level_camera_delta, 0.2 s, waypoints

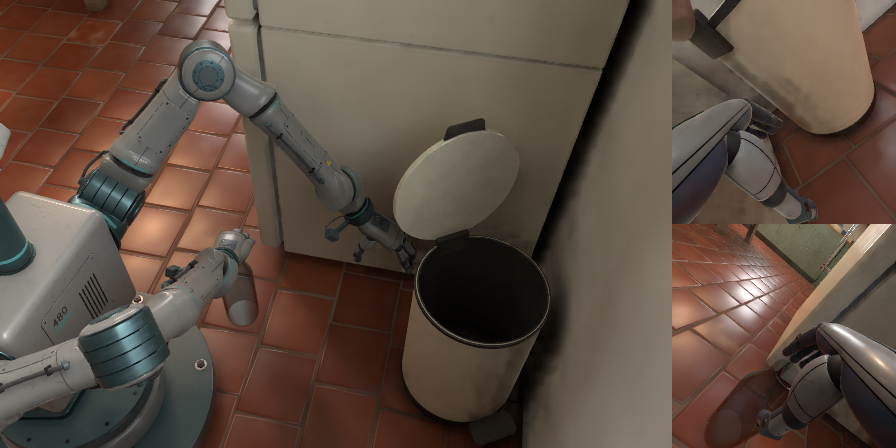R -235 1070 805, -4 97 23, 13 -22 97, 76, tips 15 4 123, 21 95 121, 4 95 123, -12 94 120, -28 95 102. L 99 1076 806, 0 100 0, -96 0 26, 93, tips 15 10 122, 21 -103 119, 4 -105 123, -13 -106 119, -28 -102 98. Camera 1284, 0 76 65, 100 0 0

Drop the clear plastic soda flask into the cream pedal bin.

R500508502500500500500t500498500i500497501m500499500r500500500l501497501 L500501500500500501500
